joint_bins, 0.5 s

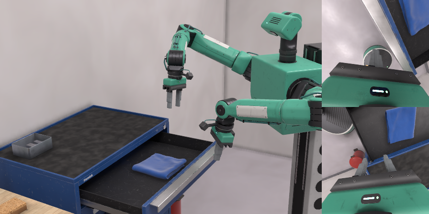R joints 119 34 -107 108 110 -76 -56, 547 -100 1073, 10 9 -99, 81 57 13, 50. L joints 118 61 -119 128 -86 68 -116, 477 249 965, 14 -13 -98, -1 -99 13, 0. Torso joints 593. Camera 1049 1663 1702, -23 -92 -33, -97 25 -3

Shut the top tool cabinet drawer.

130 127 125 128 129 131 127 115 104 99 127 107 113 109 141 1 129
